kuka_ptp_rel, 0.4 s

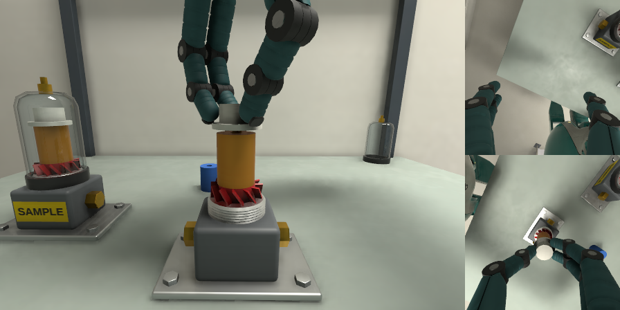R joints 111 62 -55 132 -70 99 -94, 338 -110 137, 1 0 -100, 98 22 1, 20, tips 0 -17 145, 12 20 147, -12 21 147. L joints 121 89 -71 132 -65 93 -18, 361 222 153, 0 0 -100, 0 -100 0, 126, tips 0 75 145, 12 -74 147, -12 -74 147. Torso joints 403. Base. Head -24 12. Camera 183 -38 133, 89 -40 -21, -41 -91 0

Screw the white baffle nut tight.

R: PTP_REL {A1 3.47, A2 1.68, A3 -4.62, A4 0.08, A5 0.47, A6 -3.62, A7 42.29}
R: GRIP(5.2)
R: SET_thumb({thumb_x 0.0, thumb_y 6.3, thumb_z -3.1})
R: SET_index({index_x 0.0, index_y -4.9, index_z -2.1})
R: SET_middle({middle_x 0.0, middle_y -3.9, middle_z -2.0})
L: PTP_REL {A1 -0.13, A2 -0.04, A3 -0.09, A4 0.07, A5 -0.10, A6 -0.12, A7 0.04}
